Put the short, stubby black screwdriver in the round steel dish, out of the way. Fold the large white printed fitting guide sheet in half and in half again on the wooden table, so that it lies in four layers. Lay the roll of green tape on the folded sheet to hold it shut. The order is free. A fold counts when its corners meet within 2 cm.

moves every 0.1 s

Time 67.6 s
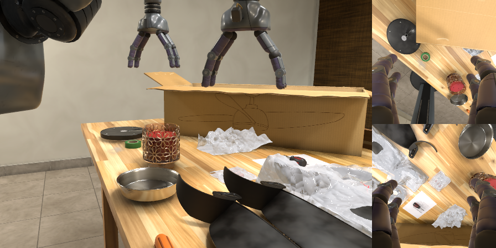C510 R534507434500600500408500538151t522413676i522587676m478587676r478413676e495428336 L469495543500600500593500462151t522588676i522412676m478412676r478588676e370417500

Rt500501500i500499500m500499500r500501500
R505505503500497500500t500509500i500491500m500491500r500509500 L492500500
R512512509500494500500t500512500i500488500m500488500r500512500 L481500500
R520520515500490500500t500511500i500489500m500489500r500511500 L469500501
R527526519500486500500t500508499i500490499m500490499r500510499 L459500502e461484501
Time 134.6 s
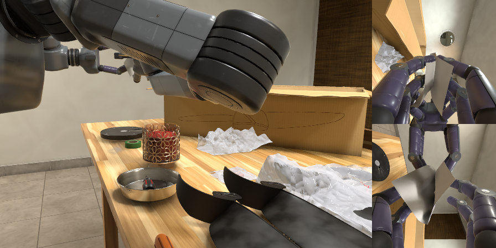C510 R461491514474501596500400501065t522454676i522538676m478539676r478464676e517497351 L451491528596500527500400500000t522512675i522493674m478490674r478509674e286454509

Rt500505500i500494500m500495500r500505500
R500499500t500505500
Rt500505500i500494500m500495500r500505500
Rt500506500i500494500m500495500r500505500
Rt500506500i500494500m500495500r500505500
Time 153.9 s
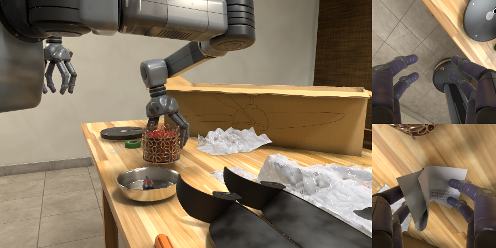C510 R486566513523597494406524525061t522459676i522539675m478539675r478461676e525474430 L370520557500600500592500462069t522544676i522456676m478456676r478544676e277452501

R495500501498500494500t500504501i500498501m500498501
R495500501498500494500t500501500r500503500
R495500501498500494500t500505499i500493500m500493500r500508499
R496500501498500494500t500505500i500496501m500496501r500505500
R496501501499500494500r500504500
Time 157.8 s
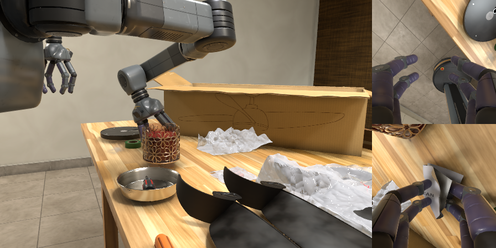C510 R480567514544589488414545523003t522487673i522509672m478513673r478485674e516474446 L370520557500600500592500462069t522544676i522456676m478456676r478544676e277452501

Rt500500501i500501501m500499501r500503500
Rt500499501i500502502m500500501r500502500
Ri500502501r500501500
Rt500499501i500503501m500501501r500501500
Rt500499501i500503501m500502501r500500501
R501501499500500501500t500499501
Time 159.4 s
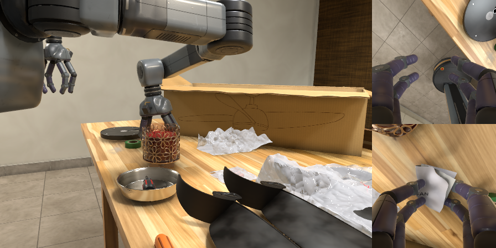C510 R477567515514599496404515525032t522473676i522525676m478525676r478471676e524477431 L370520557500600500592500462069t522544676i522456676m478456676r478544676e277452501

R499503500500500501500
Rr500501500
Rt499501499
Rr500502500
Rr500503500
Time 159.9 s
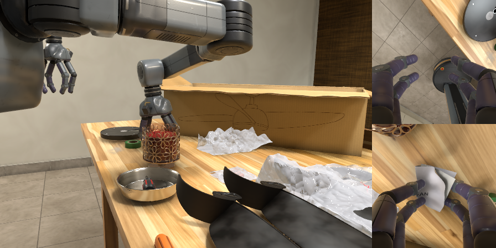C510 R477567515514599496404514525033t522473676i522525676m478525676r478471676e524477431 L370520557500600500592500462069t522544676i522456676m478456676r478544676e277452501

R501502499504500502500t500502500i500497500m500498500
R501501498508500503500t500505499i500493498m500493498r500507498
R502502498510500504500t500508498i500488497m500488497r500511497
R502504498509499506500m500490497
R501504498507499505500i500496499m500496499r500504499
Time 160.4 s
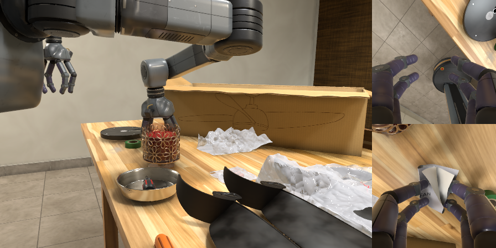C510 R477567515507599510403504526014t522481673i522515673m478515673r478480674e528478422 L370520557500600500592500462069t522544676i522456676m478456676r478544676e277452501

R500504499505499504500t500500501r500501500
Ri500502501m500502501r500499501
R499504500i500501501m500501501r500500501
R498504501t500502500i500496499m500496499r500505499
R498504501t500504500i500493498m500493498r500508498
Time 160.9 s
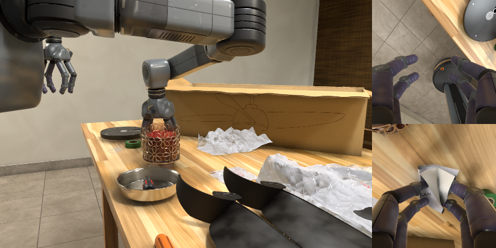C510 R477567515504599513403501525013t522483673i522515673m478515674r478480674e529478419 L370520557500600500592500462069t522544676i522456676m478456676r478544676e277452501

R498504500
Ri500497499m500497499r500504499
Rt501500501i500500501m500500501r500502500
Rt501499501i500502501m500501501r500500501
Rt500498501i500502501m500502501r500499501
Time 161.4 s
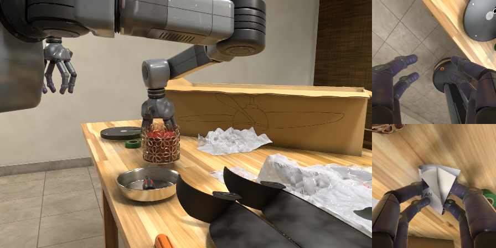C510 R476568515504599513403501525010t522485674i522514674m478514674r478482674e529478419 L370520557500600500592500462069t522544676i522456676m478456676r478544676e277452501

Ri500502501m500502501
Rt500498501i500502501m500502501r500498501
Ri500502501m500502501
Ri500502501r500498501
Rt500498502r500498501
Ri500502501m500501501
Rr500498501
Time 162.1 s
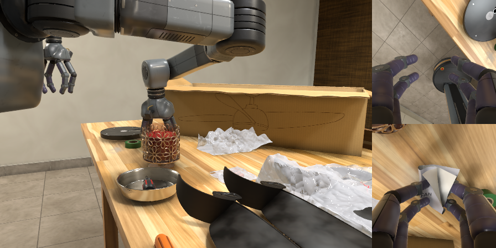C510 R476567515504599513403501525013t522484675i522516675m478517675r478481675e529478419 L370520557500600500592500462069t522544676i522456676m478456676r478544676e277452501

hold
hold
R500503500498500503500e500499501
R500503501496500505500e500499502
R499503501496501505500t501497501i500502501m500501500r500498501
R498502502496502505500t501496501i500504501m500503500r500498501
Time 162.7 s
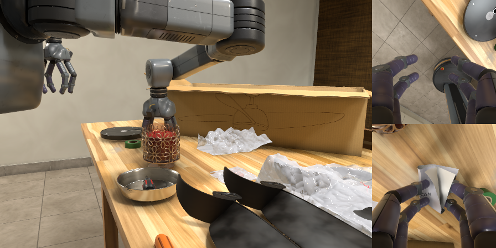C510 R476567515499600509403497526016t522482676i522517676m478517676r478480675e529478420 L370520557500600500592500462069t522544676i522456676m478456676r478544676e277452501

R498503503497502504500t500490500i500511500m500510500r500492501
R498504504497502504500t500496500i500505500m500505500r500497501
R498503504498502503500t500488500i500511500m500511500r500489501
R499503505500502503500t500493501i500504500m500504500r500493501
R499503505501502503500t500485500i500510500m500510500r500485500
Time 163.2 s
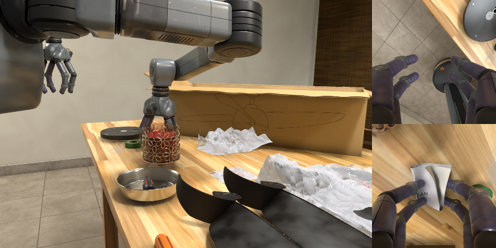C510 R474567517493600506405492530037t522471676i522528676m478528676r478473675e528479422 L370520557500600500592500462069t522544676i522456676m478456676r478544676e277452501

R500503504501502502500t500491501i500504500m500504500r500490501
R500503504501502503500t500485500i500509500m500509500r500484500
R500502504501502505500i500505500m500505500r500487501
R502501503503502508500t500489500i500507500m500506500r500486501
R504500501504502510500r500489501
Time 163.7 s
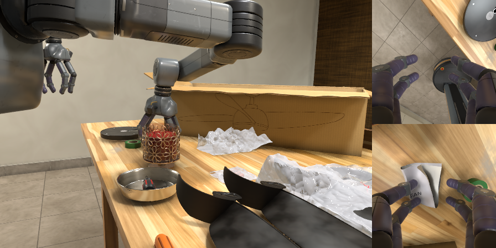C510 R474566520486599509407484533061t522456675i522537676m478537676r478459675e528480421 L370520557500600500592500462069t522544676i522456676m478456676r478544676e277452501

R505500499504501513500i500498499m500498499r500495500
R506501498504500516500t500504500i500491499m500492499r500506500
R507501497505499516500t500509500i500486498m500487498r500513499
R506501498505499515500t500511499i500487497m500487497r500514498
R503502499503500511500i500491498m500491498r500511499
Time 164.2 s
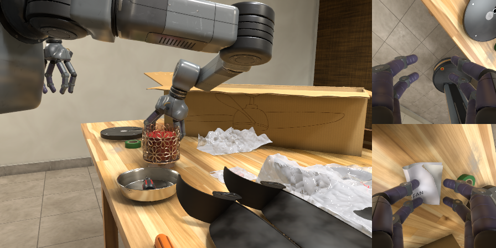C510 R476564519462591516414459531045t522463675i522527674m478527674r478467674e531483409 L371520557500600500592500462069t522544676i522456676m478456676r478544676e277452501

Rt500505500i500496500m500495500r500505500
Rt500502501i500499501m500499501r500501501
Ri500500501r500499501
Ri500500501m500500501
Rm500501501r500499501
hold
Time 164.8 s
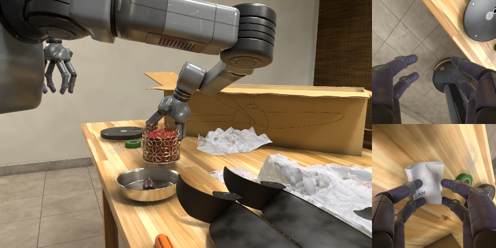C510 R476564519458589517416455531037t522468675i522524675m478524675r478471675e531484408 L370520557500600500593500462069t522544676i522456676m478456676r478544676e277452501

hold
hold
hold
Ri500501501r500498501
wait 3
R499502500m500501501
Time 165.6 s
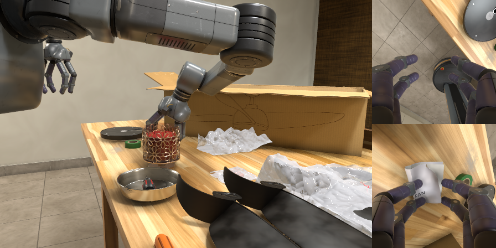C510 R476564519458589517416455531038t522468675i522525676m478524675r478471675e531484408 L370520557500600500592500462069t522544676i522456676m478456676r478544676e277452501

R498503501499500500500t500499501i500503500m500504501r500497501
R497504502t500492501i500513500m500514501r500489501
R496505502498500499500t500497501i500509500m500509500r500494501
R496506501498500497500t500488501i500514500m500514500r500485501
R496506501498500496500t500494501i500504500m500504500r500490501
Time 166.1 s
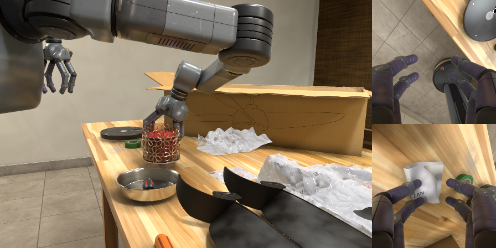C510 R474565520462591515415459532054t522464675i522538676m478538676r478467675e530484411 L370520557500600500592500462069t522544676i522456676m478456676r478544676e277452501

R494503502498500496500t500484501i500510500m500510500r500480501
R496500501497500495500t500489501i500502500m500502500r500485501
R498498501497500493500t500481500i500510500m500510500r500477501
R500496500497500492500t500489500i500504500m500503500r500484501
R503495499497500492500t499484499i500511500m500511500r500478499
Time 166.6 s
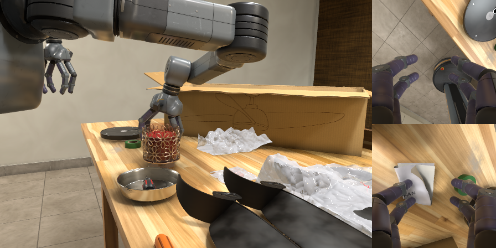C510 R473563520474596510410472534082t522445676i522547676m478546676r478444676e529482416 L370520557500600500592500462069t522544676i522456676m478456676r478544676e277452501

R505496498497500492500t500493500r500487499
R509496498497500492500t500494500i500513500m500514500r500494500
R511497497497500493500t500501500m500509499r500503500
R511495497497500494500t500498500i500510499m500509499r500501500
R510494497497500494500i500505499r500501500e499491506
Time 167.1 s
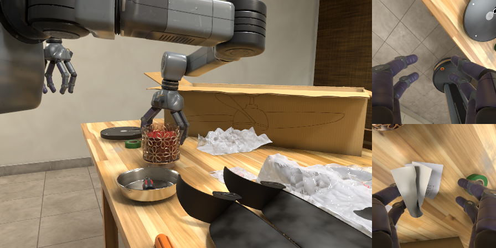C510 R479561519486599505407486535104t522438676i522561676m478561676r478437675e529479419 L370520557500600500592500462069t522544676i522456676m478456676r478544676e277452501

R507489498498500493500t500495500i500506499m500506500r500496500
R503481499498499493500t500508500i500495500m500494500r500506500
R497470501497498493500t500515500i500487500m500487500r500513500
R491463504497496493500t500514500m500487500
R477472509498494495500i500487500m500487500r500513500
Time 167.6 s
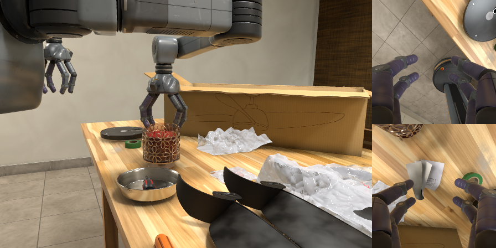C510 R478547519499600501405499531083t522450676i522552676m478552676r478448676e528472424 L370520557500600500592500462069t522544676i522456676m478456676r478544676e277452501

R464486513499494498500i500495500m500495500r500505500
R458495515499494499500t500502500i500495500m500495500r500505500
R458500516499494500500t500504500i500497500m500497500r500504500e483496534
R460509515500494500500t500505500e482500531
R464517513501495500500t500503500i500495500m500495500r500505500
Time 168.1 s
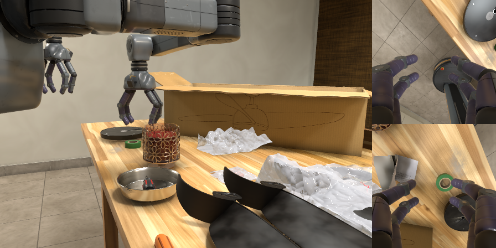C510 R456547527501600499402501520072t522454676i522546676m478545676r478455676e519471442 L370520557500600500592500462069t522544676i522456676m478456676r478544676e277452501

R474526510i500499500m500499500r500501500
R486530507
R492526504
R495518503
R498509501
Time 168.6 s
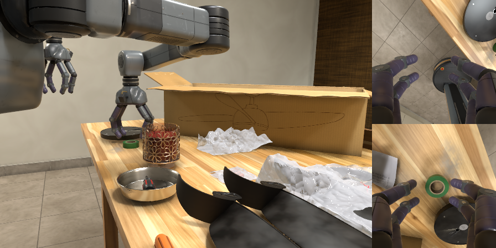C510 R449560531500600499402501519070t522455676i522544676m478544676r478456676e514477449 L370520557500600500592500462069t522544676i522456676m478456676r478544676e277452501

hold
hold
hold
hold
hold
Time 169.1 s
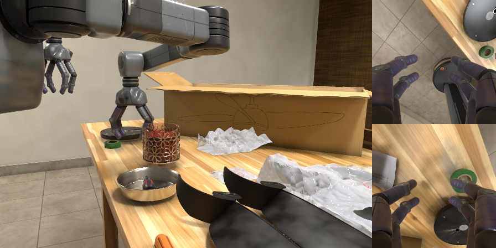C510 R449560531500600500402500519070t522455676i522544676m478544676r478456676e514477449 L370520557500600500593500462069t522544676i522456676m478456676r478544676e277452501

R494501500500496500500
R488501500500492500500
R484502500500490500500
R483502500500489500500
R484502500500489500500
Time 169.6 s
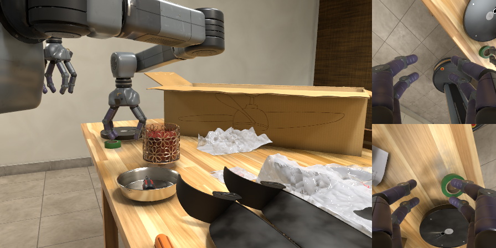C510 R441561531500600500400500502070t522455676i522544676m478544676r478456676e511477452 L370520557500600500592500462069t522544676i522456676m478456676r478544676e277452501

R485502500500490500500
R489507500500493500500
R493513500500496500500
R497516500500498500500
R499517499
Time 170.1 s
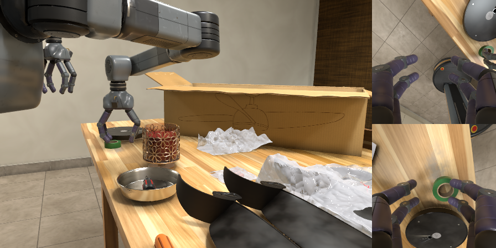C510 R437564531499600500400499492068t522455676i522542674m478541674r478456676e508479455 L370520557500600500592500462069t522544676i522456676m478456676r478544676e277452501

R501517499t500505500i500496501m500496501r500505500
Ri500497502
Rt500505500i500497502m500497502
Rt500505500i500497502m500497502r500505500
Rt500505500m500497502r500505500
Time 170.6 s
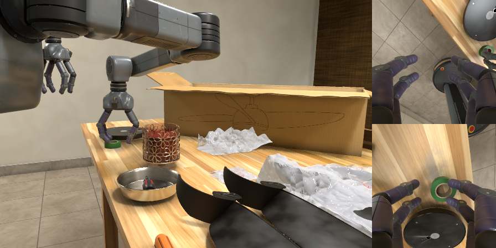C510 R436564531496600500400497492057t522462676i522538674m478537674r478462676e509480454 L370520557500600500593500462069t522544676i522456676m478456676r478544676e277452501

Rt500505500i500497502
Rt500505500r500505500
Rt500505500i500497502m500497502r500505500
Rt500505500
Rt500505500i500502502m500502502r500505500
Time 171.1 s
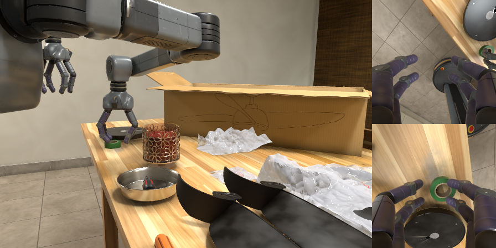C510 R436564531496600500400496492049t522470676i522537674m478536675r478468676e509480454 L370520557500600500593500462069t522544676i522456676m478456676r478544676e277452501

Rt500505500r500504500
Rt500505500m500502501r500504500
Rt500505500r500504500
Rt500505500m500501501r500504500
Rt500505500i500501501m500501501r500504500
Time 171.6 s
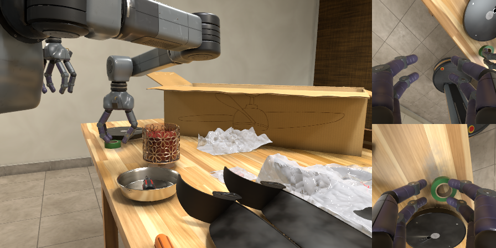C510 R436564531496600500400496492042t522477676i522539674m478538674r478474676e509480454 L370520557500600500592500462069t522544676i522456676m478456676r478544676e277452501

Rt500505500r500504500
Rt500505500r500504500
Rt500505500i500502502m500502502r500504500
Rt500505500r500504500
Rt500505500r500504500
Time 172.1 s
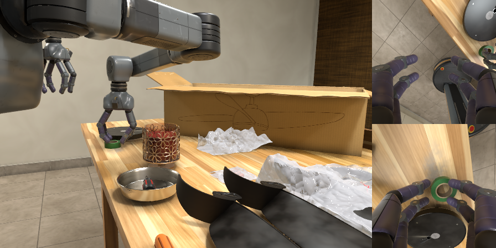C510 R436564531496600500400496492035t522485676i522539674m478538674r478480676e509480454 L370520557500600500592500462069t522544676i522456676m478456676r478544676e277452501

Rt500505500r500504500
Rt500505500r500504500
Rt500505500r500504500
Rt500505500r500504500
Rr500504500
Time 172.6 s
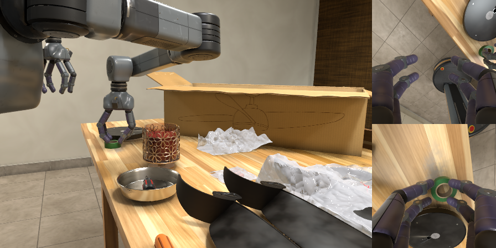C510 R436564531496600500400496492027t522493676i522539674m478538674r478486676e509480454 L370520557500600500592500462069t522544676i522456676m478456676r478544676e277452501

Rr500504500
Rr500504500
Rr500504500
Rr500504500
Rr500505500
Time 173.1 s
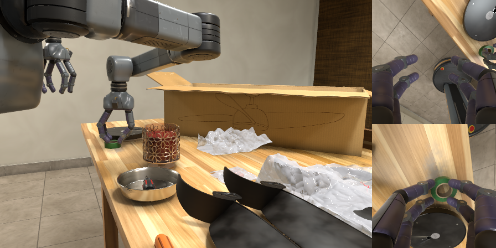C510 R436564531496600500400496492026t522494676i522540674m478538674r478491676e509480454 L370520557500600500593500462069t522544676i522456676m478456676r478544676e277452501

Rt500502499i500498502m500498502r500503499
Rt500506497i500492500m500492500r500507496
Rt500511495i500485499m500485498r500512493
Rt500511495i500482498m500482498r500514493
Rm500484498
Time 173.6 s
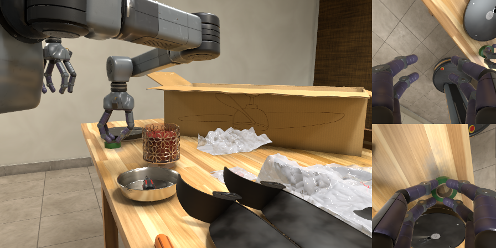C510 R437565531497600500400497492009t522502672i522531672m478526672r478497673e509480454 L370520557500600500593500462069t522544676i522456676m478456676r478544676e277452501

Rt500506497i500487499
R501512499
R501508498i500497501m500498501
R501501498
R501492499
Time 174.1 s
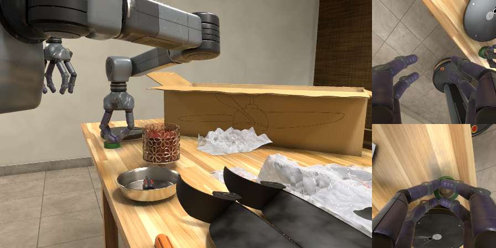C510 R437565531499600499400499492000t522505671i522523672m478522672r478504670e508480454 L370520557500600500593500462069t522544676i522456676m478456676r478544676e277452501

R500488499
Ri500495499m500494499r500506498
R500498500t500489505i500509504m500508504r500488507
Ri500502504m500502503r500488507
Rm500500502
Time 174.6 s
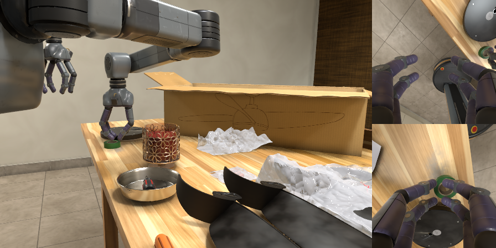C510 R437562531500600500400500492012t522496675i522527676m478526676r478497675e508478455 L370520557500600500592500462069t522544676i522456676m478456676r478544676e277452501

R500500500i500497501 L500500500
Ri500495500m500496500
R500499500t500486500i500495500m500496500r500485500
R500498500r500486500
R497498502i500497500
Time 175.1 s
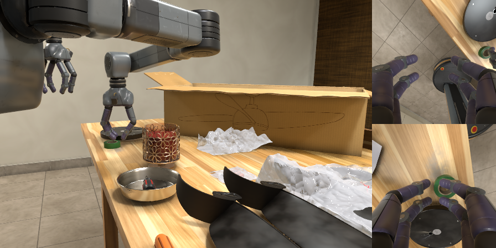C510 R437561531500600500400500492019t522483676i522520676m478520675r478484676e508478455 L370520557500600500592500462069t522544676i522456676m478456676r478544676e277452501

R491499506t500488500i500507500m500507500r500487500
R486500509t500493500i500506500m500506500r500492500
R485501510t500487500i500513500m500513500r500486500
R488501508t500483500i500518500m500518500r500482500
R494501504t500480500i500520500m500520500r500480500
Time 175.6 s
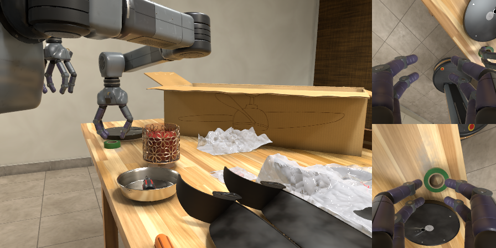C510 R430561535501600499400500492053t522463676i522536676m478536676r478464676e503478460 L370520557500600500592500462069t522544676i522456676m478456676r478544676e277452501

hold
hold
hold
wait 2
R500500499
R500501497
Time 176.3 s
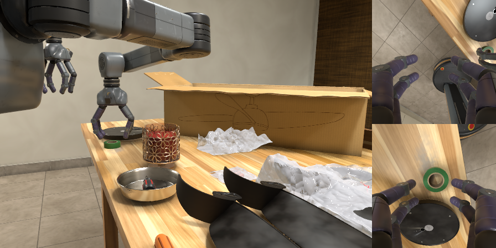C510 R430561535500600500400500492074t522453676i522546676m478546675r478454676e503479460 L370520557500600500592500462069t522544676i522456676m478456676r478544676e277452501

R500502495
R500502494
R499502495
R499502495
R499503495
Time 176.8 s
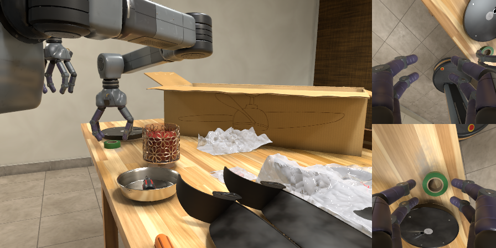C510 R430562533500600500400500492074t522453676i522546676m478546675r478454676e504479459 L370520557500600500592500462069t522544676i522456676m478456676r478544676e277452501

R499502495
R499503496
R500504498
R500505499
R500505500
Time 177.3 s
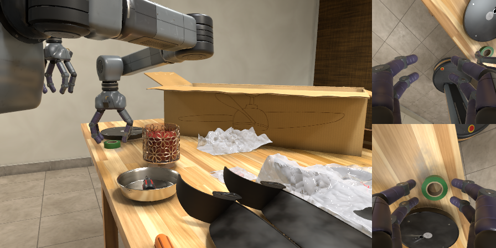C510 R430564531500600500400500492074t522453676i522546676m478546675r478454676e504480458 L370520557500600500592500462069t522544676i522456676m478456676r478544676e277452501

R500506500
R500506500
R500506500
R500505500
R500505500
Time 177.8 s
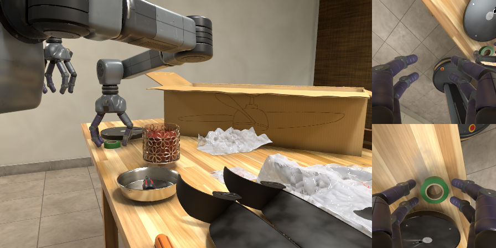C510 R430567531500600500400500492074t522453676i522546676m478546675r478454676e504481458 L370520557500600500592500462069t522544676i522456676m478456676r478544676e277452501

hold
hold
Rt500505500i500495500m500495500r500505500
hold
Rt500505500i500495500r500505500
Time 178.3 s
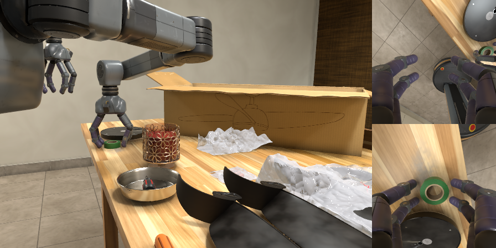C510 R430568531500600500400500492068t522457676i522543676m478543675r478457676e504482458 L370520557500600500592500462069t522544676i522456676m478456676r478544676e277452501

Rt500505500i500495500m500495500r500505500
Rt500505500i500495500m500495500r500505500
Rt500505500i500495500r500505500
Rt500505500i500495500m500496500r500505500
Rt500505500i500495500m500496500r500505500
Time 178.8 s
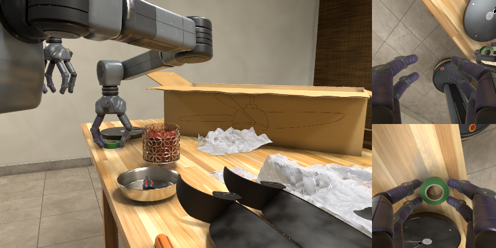C510 R430568531500600500400500492054t522464676i522537676m478538676r478464676e504482458 L370520557500600500592500462069t522544676i522456676m478456676r478544676e277452501

Rt500505500i500495500m500496500r500505500
Rt500505500i500495500m500496500r500505500
Rt500505500i500495500m500496500r500505500
Rt499500500i500499500m500496500r500505500
Rt500499500m500496501r500501500
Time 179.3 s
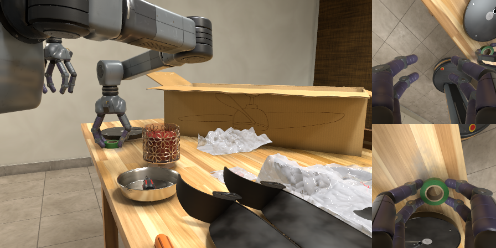C510 R430568531500600500400500492044t522469676i522533676m478533676r478470676e504482458 L370520557500600500592500462069t522544676i522456676m478456676r478544676e277452501

Rt500504499i500494498m500496499r500505499
Rt500511497i500485496m500488497r500513496
Rt500516495i500478493m500480493r500522493
Rt500516495i500477493m500479493r500522492
Rr500521493
Rm500480494
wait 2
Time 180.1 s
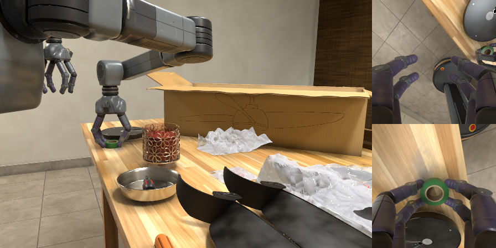C510 R430568531500600500400500492041t522471675i522531675m478530675r478472675e504482458 L370520557500600500592500462069t522544676i522456676m478456676r478544676e277452501

R500489500 Lt500495500i500505500m500505500r500495500
R501477499
R504469498 Lt500495500i500505500m500505500
R509466496 Lt500495500i500505500m500505500r500495500
R517464493500502501500 Lt500495500i500505500m500505500r500495500
